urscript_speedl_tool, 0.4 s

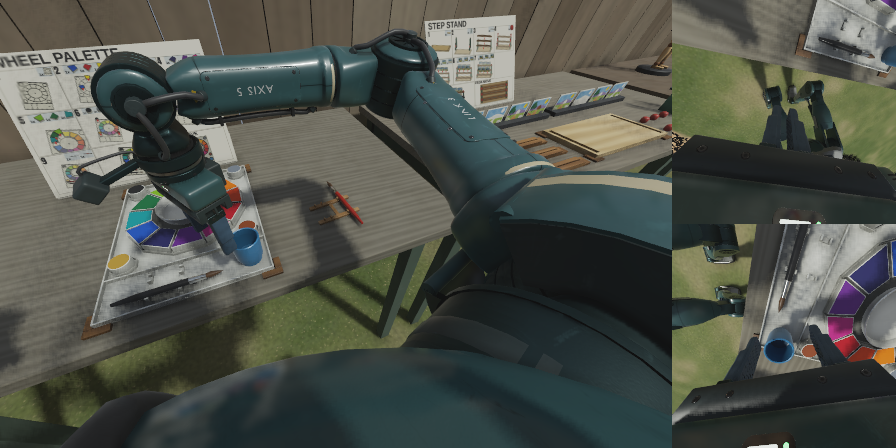R -195 294 263, 0 100 0, -80 0 60, 68. L -392 253 48, 27 96 11, 88 -29 37, 9. Base. Head -39 46. Camera 385, 0 72 70, 100 0 0

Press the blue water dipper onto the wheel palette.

speedl(in_tool([-0.073, -0.035, 0.018, 0.00, 0.00, -0.37]), a=5) # right
rq_move(97) # right
speedl(in_tool([0.000, 0.000, 0.000, 0.00, 0.00, 0.00]), a=5) # left
rq_move(233) # left
set_base([0.000, 0.000, 0.000])
set_head([0.00, 0.00])
